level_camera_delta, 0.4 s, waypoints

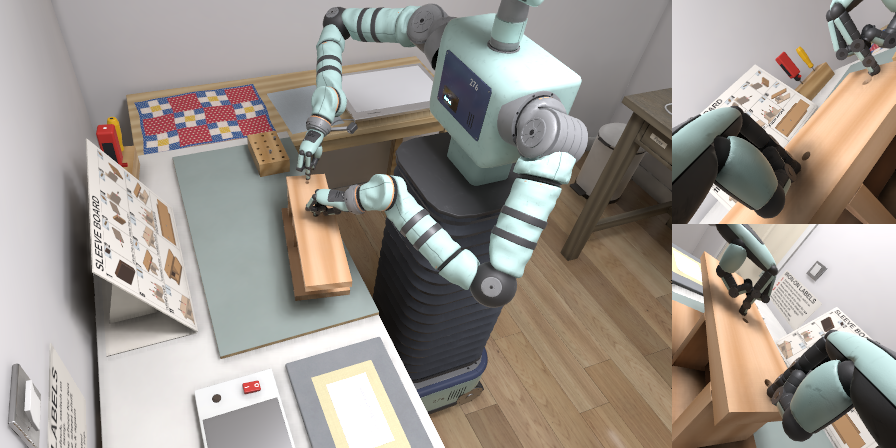R -31 859 1038, -8 93 -36, -46 -35 -81, 0, tips 18 37 68, 15 39 104, 5 36 63. L -5 860 899, -35 92 17, 91 38 -14, 0, tips 18 -37 68, 15 -39 104, 5 -37 62. Base. Camera 1867, 3 70 71, 100 -5 0

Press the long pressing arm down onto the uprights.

R497514499502500498500t500500501i499507502m500500501 L497514500500500497500t500500500i500499501m500500500 B500500499
